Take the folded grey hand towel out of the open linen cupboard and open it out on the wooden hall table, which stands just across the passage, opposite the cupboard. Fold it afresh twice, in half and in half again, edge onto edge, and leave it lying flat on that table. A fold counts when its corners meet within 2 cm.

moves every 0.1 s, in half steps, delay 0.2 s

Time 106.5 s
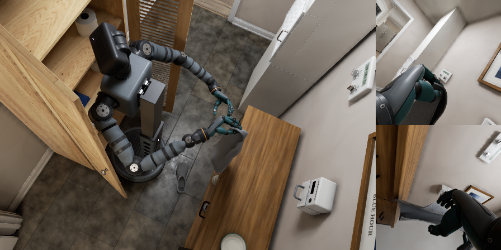C567 R603860416482512402595475479063t515508624i521586625m504585625r488586622l472588609e534820479 L598771359598499479482542411000t510463624i520449626m504446627r487452622l472451609e488801321

hold
hold
hold
hold
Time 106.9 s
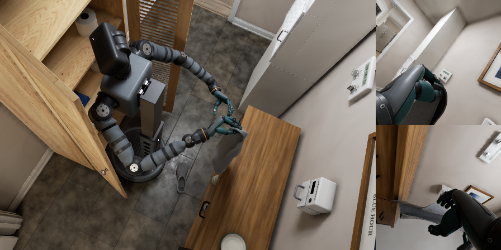C567 R603860416482512402595475479063t515508624i521586625m504585625r488586622l472588609e534820479 L598771359598499479482542411000t510463624i520449626m504446627r487452622l472451609e488801321

hold
hold
hold
hold
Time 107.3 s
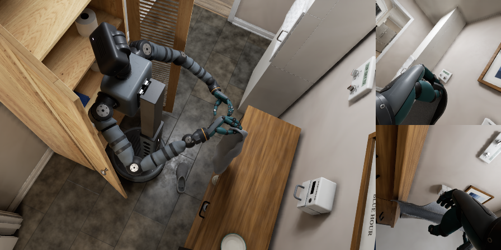C567 R603860416482512402595475479063t515508624i521586625m504585625r488586622l472588609e534820479 L598771359598499479482542411000t510463624i520449626m504446627r487452622l472451609e488801321

hold
hold
hold
hold
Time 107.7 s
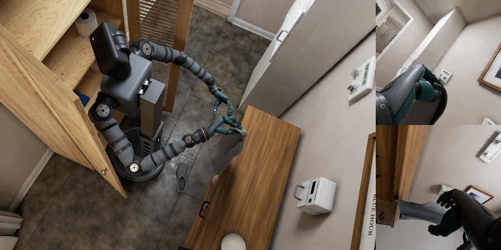C567 R603860416482512402595475479063t515508624i521586625m504585625r488586622l472588609e534820479 L598771359598499479482542411000t510463624i520449626m504446627r487452622l472451609e488801321

hold
hold
hold
hold
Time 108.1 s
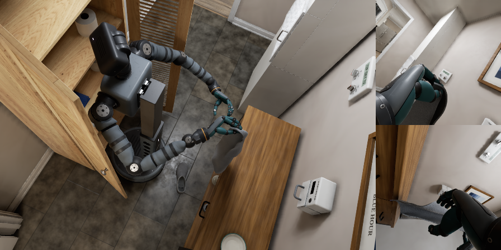C567 R603860416482512402595475479063t515508624i521586625m504585625r488586622l472588609e534820479 L598771359598499479482542411000t510463624i520449626m504446627r487452622l472451609e488801321

hold
hold
hold
hold
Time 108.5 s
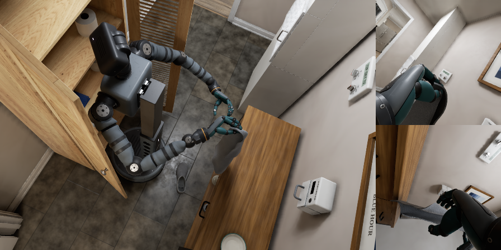C567 R603860416482512402595475479063t515508624i521586625m504585625r488586622l472588609e534820479 L598771359598499479482542411000t510463624i520449626m504446627r487452622l472451609e488801321

hold
hold
hold
hold
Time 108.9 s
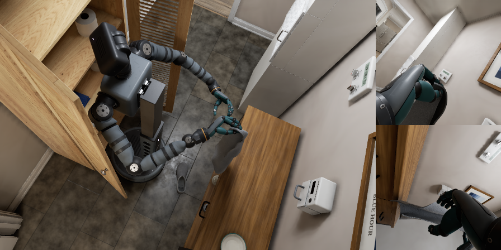C567 R603860416482512402595475479063t515508624i521586625m504585625r488586622l472588609e534820479 L598771359598499479482542411000t510463624i520449626m504446627r487452622l472451609e488801321

hold
hold
hold
hold
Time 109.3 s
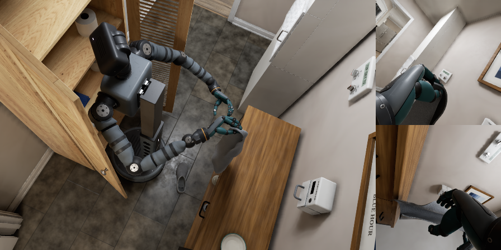C567 R603860416482512402595475479063t515508624i521586625m504585625r488586622l472588609e534820479 L598771359598499479482542411000t510463624i520449626m504446627r487452622l472451609e488801321

hold
hold
hold
hold
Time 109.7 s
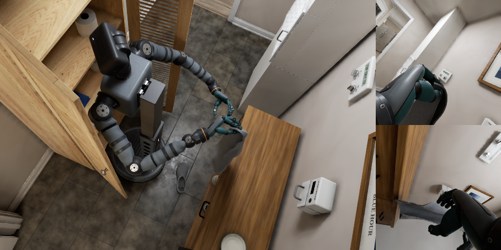C567 R603860416482512402595475479063t515508624i521586625m504585625r488586622l472588609e534820479 L598771359598499479482542411000t510463624i520449626m504446627r487452622l472451609e488801321

hold
hold
hold
hold
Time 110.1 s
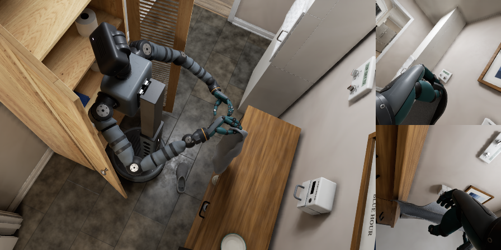C567 R603860416482512402595475479063t515508624i521586625m504585625r488586622l472588609e534820479 L598771359598499479482542411000t510463624i520449626m504446627r487452622l472451609e488801321

hold
hold
hold
hold
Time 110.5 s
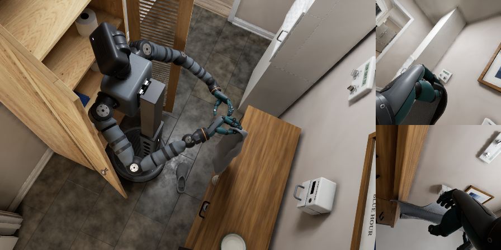C567 R603860416482512402595475479063t515508624i521586625m504585625r488586622l472588609e534820479 L598771359598499479482542411000t510463624i520449626m504446627r487452622l472451609e488801321

hold
hold
L492488499505502493500
L487478499514506488500
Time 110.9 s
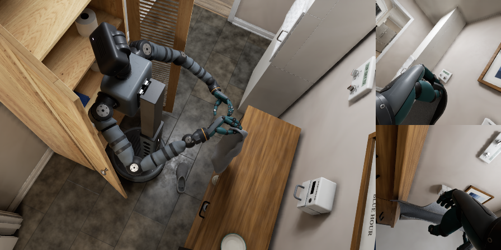C567 R603860416482512402595475479063t515508624i521586625m504585625r488586622l472588609e534820479 L598771359598499479482542411000t510463624i520449626m504446627r487452622l472451609e488801321

L485474500517508485500
L483474499515506485500
L488484497508504490500
hold
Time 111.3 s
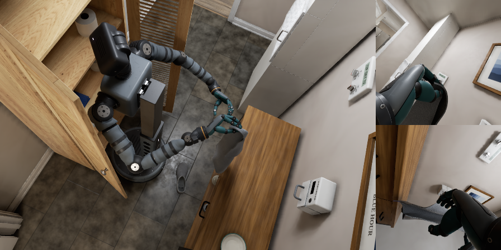C567 R603860416482512402595475479063t515508624i521586625m504585625r488586622l472588609e534820479 L596766359597493475482552416000t511463624i520449626m504446627r488453622l472451609e489810326

L494498498
hold
hold
hold
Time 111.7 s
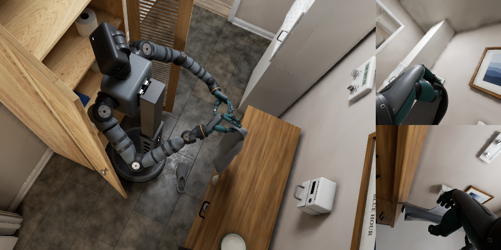C567 R603860416482513402595475479063t515508624i521586625m504585625r488586622l472588609e534820479 L595765358596491474483554418000t511462624i520449626m504446627r488453622l472451609e489811327

hold
hold
hold
hold
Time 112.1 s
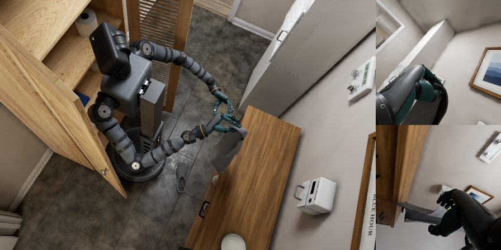C567 R603860416482512402595475479063t515508624i521586625m504585625r488586622l472588609e534820479 L595765358596491474483554418000t511462624i520449626m504446627r488453622l472451609e489811327

hold
hold
hold
hold
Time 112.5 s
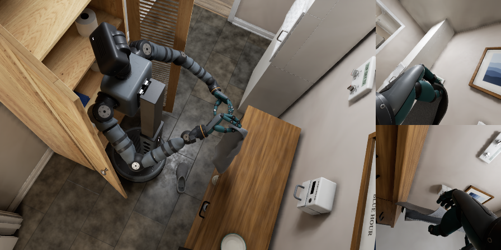C567 R603860416482512402595475479063t515508624i521586625m504585625r488586622l472588609e534820479 L595765358596491474483554418000t511462624i520449626m504446627r488453622l472451609e489811327

hold
hold
hold
hold
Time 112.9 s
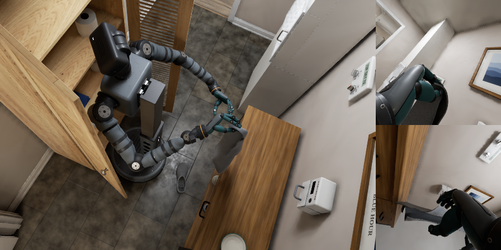C567 R603860416482512402595475479063t515508624i521586625m504585625r488586622l472588609e534820479 L595765358596491474483554418000t511462624i520449626m504446627r488453622l472451609e490811327

hold
hold
hold
hold
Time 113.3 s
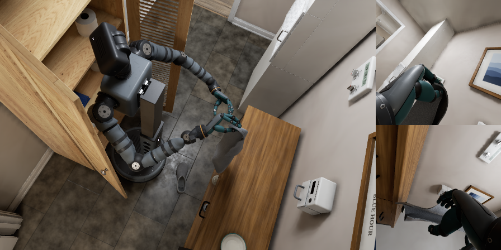C567 R603860416482512402595475479063t515508624i521586625m504585625r488586622l472588609e534820479 L595765358596491474483554418000t511463624i520449626m504446627r488453622l472451609e490811327

hold
hold
hold
hold
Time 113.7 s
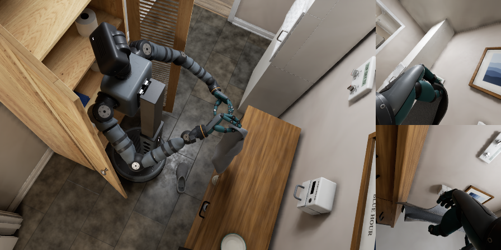C567 R603860416482512402595475479063t515508624i521586625m504585625r488586622l472588609e534820479 L595765358596491474483554418000t511463624i520449626m504446627r488453622l472451609e490811327

hold
hold
hold
hold
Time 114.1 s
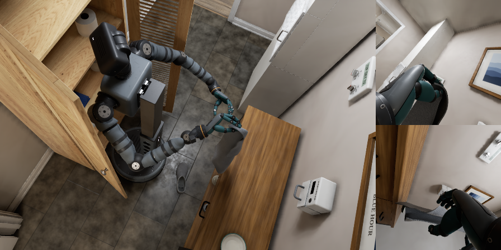C567 R603860416482512402595475479063t515508624i521586625m504585625r488586622l472588609e534820479 L595765358596491474483554418000t511462624i520449626m504446627r488453622l472451609e489811327

hold
hold
hold
hold
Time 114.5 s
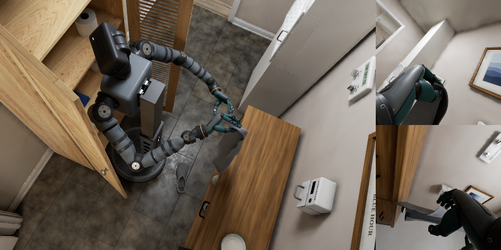C567 R603860416482512402595475479063t515508624i521586625m504585625r488586622l472588609e534820479 L595765358596491474483554418000t511462624i520449626m504446627r488453622l472451609e489811327

hold
hold
hold
hold
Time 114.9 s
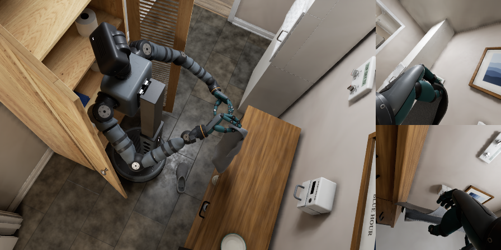C567 R603860416482512402595475479063t515508624i521586625m504585625r488586622l472588609e534820479 L595765358596491474483554418000t511462624i520449626m504446627r488453622l472451609e489811327

hold
hold
hold
hold
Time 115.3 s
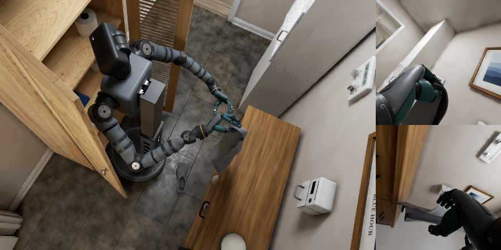C567 R603860416482512402595475479063t515508624i521586625m504585625r488586622l472588609e534820479 L595765358596491474483554418000t511462624i520449626m504446627r488453622l472451609e490811327

hold
hold
hold
hold
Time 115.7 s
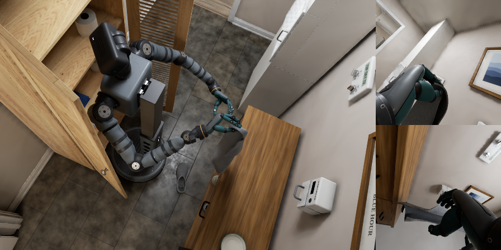C567 R603860416482512402595475479063t515508624i521586625m504585625r488586622l472588609e534820479 L595765358596491474483554418000t511463624i520449626m504446627r488453622l472451609e490811327

hold
hold
R490516483502500501500m500501500
R482534464504500500500r500501500
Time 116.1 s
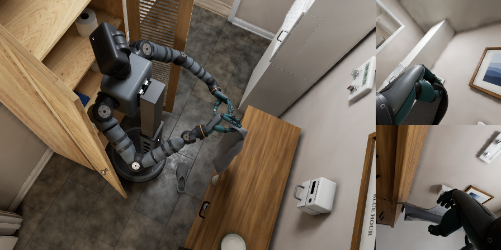C567 R603860416482512402595475479063t515508624i521586625m504585625r488586622l472588609e534820479 L595765358596491474483554418000t511462624i520449626m504446627r488453622l472451609e490811327

R480540455504500500500 L496500498501500498500
R481540457504498500500t500499500i500501500l500501500
R481540457506498500500
R481536462506498500500
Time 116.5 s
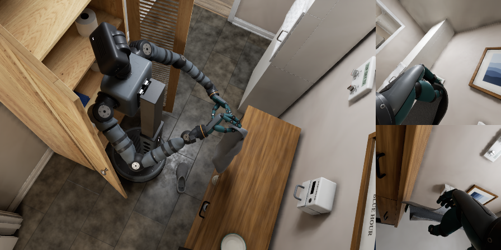C567 R601867409482515403595476479063t515508624i521586625m504586625r487587622l472588609e533824472 L595765358596490474483555418000t511462624i520449626m504446627r488453622l472451609e490812327

R489520476
hold
R496498498
hold
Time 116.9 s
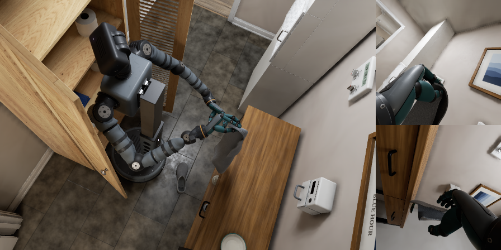C567 R598874403483518403595477479064t515507624i521586625m504586625r487587622l472589609e533826466 L595765358596490474483555418000t511462624i520449626m504446627r488453622l472451609e490812327

hold
R496496500
L496498498
hold
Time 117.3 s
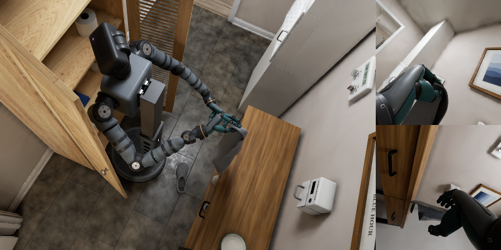C567 R598874403483518403595477479064t515507624i521586625m504586625r487587622l472589609e533826466 L595765358596490474483555418000t511462624i520449626m504446627r488453622l472451609e490812327

hold
hold
hold
hold
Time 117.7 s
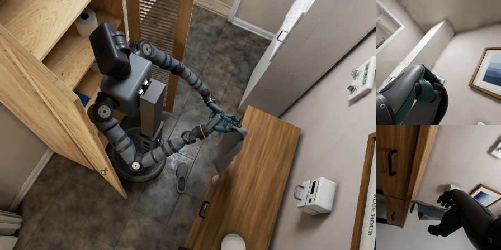C567 R598874403483518403595477479064t515507624i521586625m504586625r487587622l472589609e533826467 L595765358596490474483555418000t511462624i520449626m504446627r488453622l472451609e490812327

hold
hold
hold
hold
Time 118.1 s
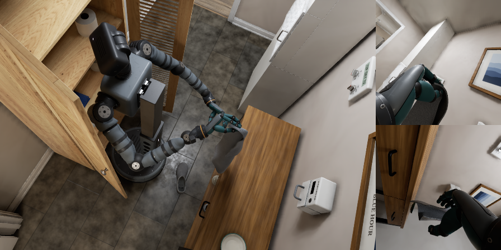C567 R598874403483518403595477479064t515507624i521586625m504586625r487587622l472589609e533826467 L595765358596490474483555418000t511462624i520449626m504446627r488453622l472451609e490812327

R497494455502500501500t500502500i500499500m500499500r500499500l500499500
R500492411504500502500t500507500i500497500m500498500r500498500l500498500
R500490398506500500500t500501500i500499500m500499500l500498500
R496492407508498501500t500506500i500496500m500498500r500498500l500498500
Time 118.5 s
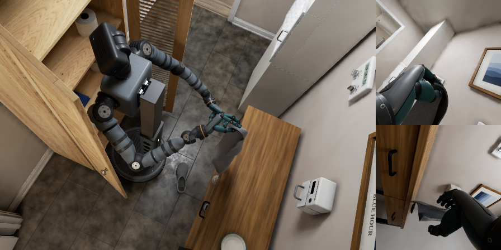C567 R599873396483518403595478479063t515508624i521586625m504586625r488586622l472589609e533826462 L595765358596490474483555418000t511462624i520449626m504446627r488453622l472451609e490812327

R492492421507498503500t500499500i500499500
R488492430506498502500t500501500i500498500m500498500r500498500l500498500
R485494442506498500500t500499500
R485494448507500503500t500501500i500498500m500498500r500498500l500498500
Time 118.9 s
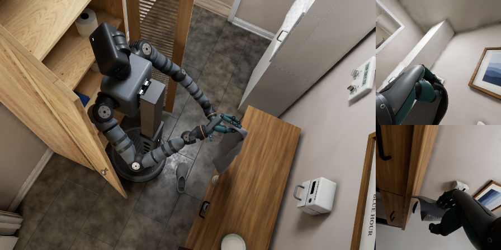C567 R598872377483523404596481479057t515512625i521583625m504584625r488584622l473586609e534825453 L595765358596490474483555418000t511462624i520449626m504446627r488453622l472451609e490812327

R485494453507500503500t500504500i500498500m500499500r500494500l500495500
R486494457506498502500t500501500m500498500r500498500l500498500
R485496463506498502500t500503500i500498500r500495500l500495500
R487496473506498502500t500499500i500499500r500501500l500501500
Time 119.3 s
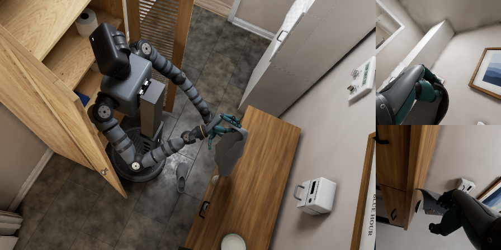C567 R595872364483528405596484478053t515514625i521581625m504582625r488579622l473581609e534825449 L595765358596490474483555418000t511463624i520449626m504446627r488453622l472451609e490812327

R491496485m500499500
R494496498502500501500t500499500
hold
Rr500501500
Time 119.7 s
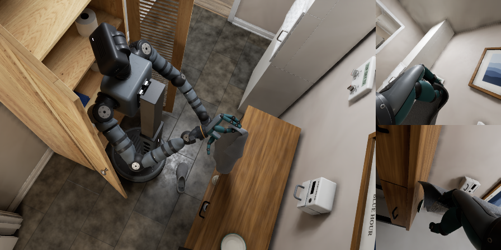C567 R594872360484530406597486479052t515513625i521580626m504581625r488580622l473582609e534825448 L595765358596490474483555418000t511462624i520449626m504446627r488453622l472451609e490812327

hold
hold
hold
hold
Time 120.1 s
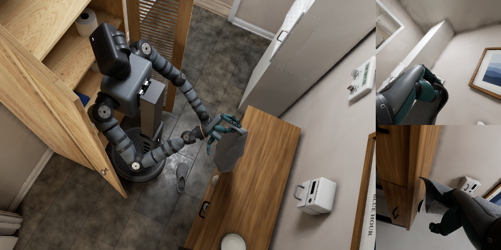C567 R594872360483531406597486478052t515513625i521580626m504580625r488581622l473582609e534825448 L595765358596490474483555418000t511462624i520449626m504446627r488453622l472451609e490812327

hold
hold
hold
hold
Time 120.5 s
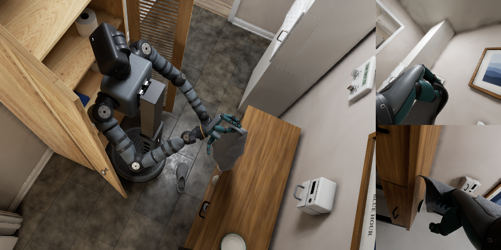C567 R594872360483531406597486478052t515513625i521580626m504580625r488581622l473582609e534825448 L595765358596490474483555418000t511462624i520449626m504446627r488453622l472451609e490812327

hold
hold
hold
hold
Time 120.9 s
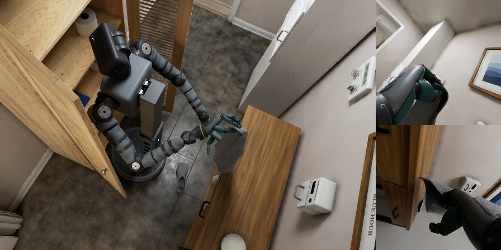C567 R594872360483531406597486478052t515513625i521580626m504580625r488581622l473582609e534825448 L595765358596490474483555418000t511462624i520449626m504446627r488453622l472451609e490812327

hold
hold
hold
hold
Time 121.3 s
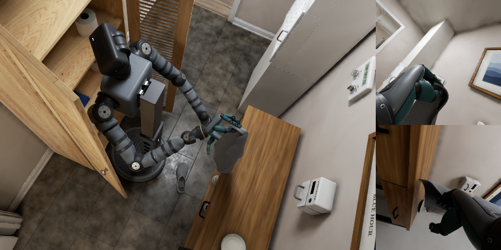C567 R594872360483531406597486478052t515513625i521580626m504580625r488581622l473582609e534825448 L595765358596490474483555418000t511462624i520449626m504446627r488453622l472451609e490812327

hold
hold
hold
hold
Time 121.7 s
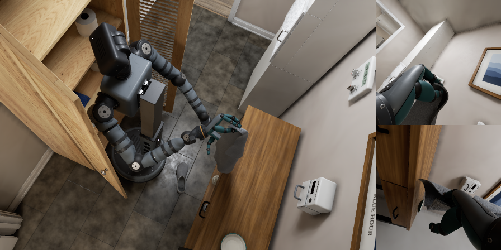C567 R594872360483531406597486478052t515513625i521580626m504580625r488581622l473582609e534825448 L595765358596490474483555418000t511462624i520449626m504446627r488453622l472451609e490812327

hold
hold
hold
hold
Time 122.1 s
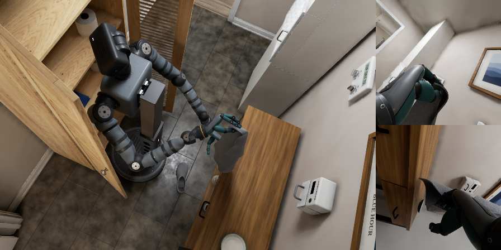C567 R594872360483531406597486478052t515513625i521580626m504580625r488581622l473582609e534825448 L595765358596490474483555418000t511462624i520449626m504446627r488453622l472451609e490812327

hold
hold
hold
hold
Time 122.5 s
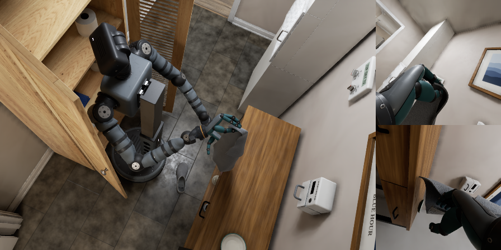C567 R594872360483531406597486478052t515513625i521580626m504580625r488581622l473582609e534825448 L595765358596490474483555418000t511462624i520449626m504446627r488453622l472451609e490812327

hold
hold
hold
hold
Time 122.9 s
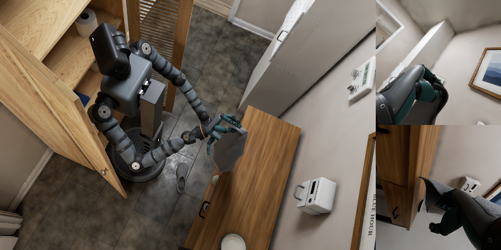C567 R594872360483531406597486478052t515513625i521580626m504580625r488581622l473582609e534825448 L595765358596490474483555418000t511462624i520449626m504446627r488453622l472451609e490812327

hold
hold
hold
hold
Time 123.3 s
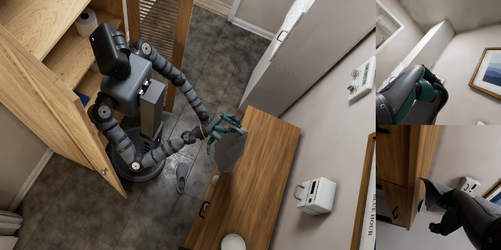C567 R594872360483531406597486478052t515513625i521580626m504580625r488581622l473582609e534825448 L595765358596490474483555418000t511462624i520449626m504446627r488453622l472451609e490812327

hold
hold
hold
hold
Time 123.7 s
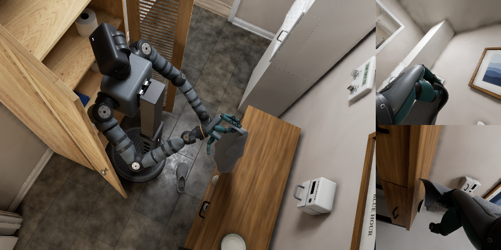C567 R594872360483531406597486478052t515513625i521580626m504580625r488581622l473582609e534825448 L595765358596490474483555418000t511462624i520449626m504446627r488453622l472451609e490812327

Rt500502500i500498500m500498500r500498500l500498500
Rt500505500i500495500m500495500r500495500l500495500
Ri500495500m500495500
Rt500505500i500495500m500495500r500495500l500495500
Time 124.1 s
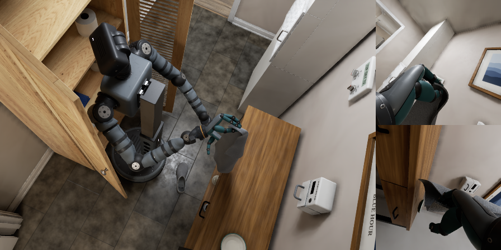C567 R594872360483531406597486478049t515515625i521578626m504579625r488579622l473580609e534825448 L595765358596490474483555418000t511462624i520449626m504446627r488453622l472451609e490812327

Rt500504500i500495500m500495500r500495500l500495500
Rt500504500i500495500m500495500r500495500l500495500
Rt500504500i500494500m500495500r500495500l500495500
Rt500505500i500494500m500495500r500495500l500495500
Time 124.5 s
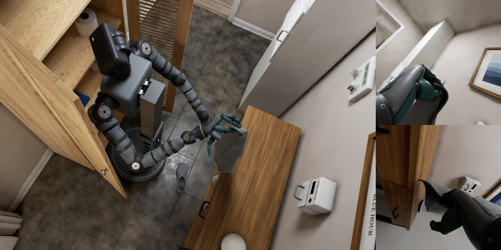C567 R594872360483531406597486478038t515520625i521573626m504573625r488573622l473575609e534825448 L595765358596490474483555418000t511462624i520449626m504446627r488453622l472451609e490812327

Rt500505500i500494500m500495500r500495500l500495500
Rt500505500i500494500m500495500r500495500l500495500
Rt500505500i500494500m500495500r500495500l500495500
Rt500505500i500494500m500495500r500495500l500495500
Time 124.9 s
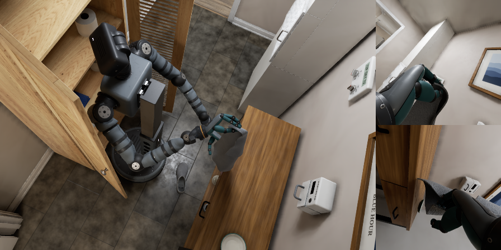C567 R594872360483531406597486478025t515526625i521565626m504566625r488567622l473568609e534825448 L595765358596490474483555418000t511462624i520449626m504446627r488453622l472451609e490812327

Rt500505500i500494500m500495500r500495500l500495500
Rt500505500i500494500m500495500r500495500l500495500
Rt500506500i500494500m500495500r500495500l500495500
Rt500506500i500494500m500495500r500495500l500495500
